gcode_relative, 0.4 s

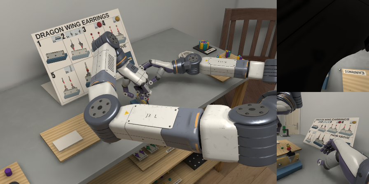R 684 114 54, 6 76 -64, 72 42 56, 30, tips 15 25 124, 21 69 125, 4 69 125, -12 70 122, -27 72 109. L 526 230 104, -6 -5 -100, 77 64 -8, 12, tips 17 -28 106, 17 -66 108, 7 -43 74, -10 -40 66, -22 -39 59. Base. Camera -148 599 715, 70 -39 -60, -48 -88 0

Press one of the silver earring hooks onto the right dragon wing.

T1 G91 G1 X0.2 Y-0.1 Z-0.4 A0.0 B0.0 C0.0 S29.7
T2 G91 G1 X-2.0 Y13.1 Z-42.0 A0.3 B0.1 C-23.8 S12.2
